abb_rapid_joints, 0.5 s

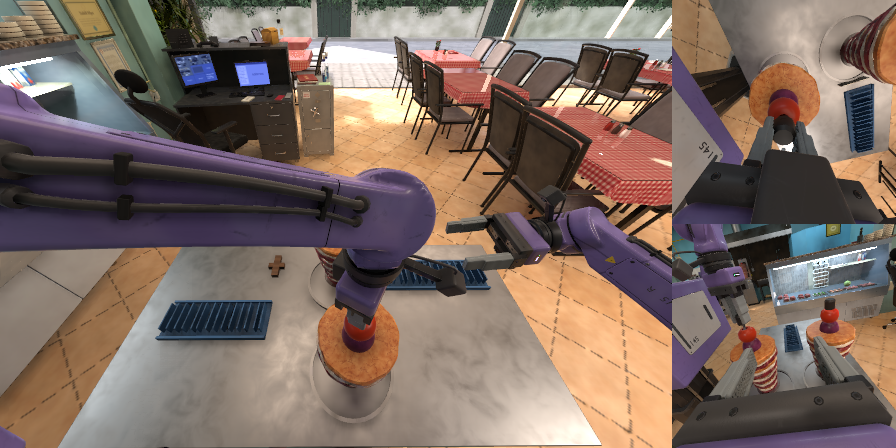R joints 160 94 23 112 10 -85 122, 415 -244 386, -1 99 -17, 100 1 0, 80. L joints 164 6 62 113 3 -78 151, 289 -42 375, 1 0 -100, 87 -49 0, 30. Torso joints 783. Base. Head 0 45. Camera 132 0 722, 71 0 -70, 0 -100 0
T_ROB_R: MoveAbsJ [160.1,93.9,22.5,111.6,10.4,-84.7,121.8], vmax, fine, tool0;
T_ROB_R: g_MoveTo 80.2;
T_ROB_L: MoveAbsJ [164.4,5.7,61.8,112.7,3.5,-77.6,151.1], vmax, fine, tool0;
T_ROB_L: g_MoveTo 29.7;
Set_torso [783.0];
Set_base [0.0,0.0,0.0];
Set_head [0.1,44.8];

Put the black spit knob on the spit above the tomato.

T_ROB_L: MoveAbsJ [164.1,5.2,61.6,113.3,2.9,-76.2,150.8], vmax, fine, tool0;
T_ROB_L: g_MoveTo 24.2;
